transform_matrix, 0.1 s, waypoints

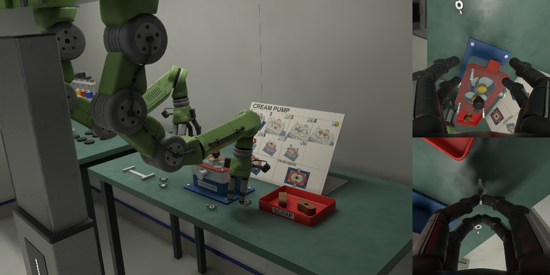R 409 -174 898, -10 14 -99, -81 -59 0, 0, tips 19 -7 146, 18 7 146, -18 5 146, -18 -5 147. L 460 109 1016, 4 -9 -100, 94 33 0, 76, tips 18 51 147, 18 -41 147, -18 -43 147, -18 44 147. Base. Camera -444 -1004 1465, 64 71 -29, 73 -68 -7
right matrix: 0.582 -0.807 -0.100 0.409 -0.795 -0.590 0.140 -0.174 -0.172 -0.002 -0.985 0.898; gripper: 0.000; thumb: 0.019 -0.007 0.146; index: 0.018 0.007 0.146; middle: -0.018 0.005 0.146; ring: -0.018 -0.005 0.147
left matrix: -0.330 0.943 0.036 0.460 0.939 0.332 -0.093 0.109 -0.100 0.003 -0.995 1.016; gripper: 0.076; thumb: 0.018 0.051 0.147; index: 0.018 -0.041 0.147; middle: -0.018 -0.043 0.147; ring: -0.018 0.044 0.147
base: 0.000 0.000 0.000

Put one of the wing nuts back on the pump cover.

right matrix: 0.582 -0.807 -0.103 0.410 -0.795 -0.591 0.140 -0.175 -0.174 0.001 -0.985 0.901; thumb: 0.019 -0.002 0.144; index: 0.018 -0.001 0.143; middle: -0.018 -0.005 0.142; ring: -0.018 0.006 0.143
left matrix: -0.460 0.886 0.061 0.446 0.877 0.464 -0.123 0.157 -0.138 -0.003 -0.990 0.963; gripper: 0.051; thumb: 0.018 0.038 0.147; index: 0.018 -0.026 0.147; middle: -0.018 -0.027 0.147; ring: -0.018 0.029 0.147
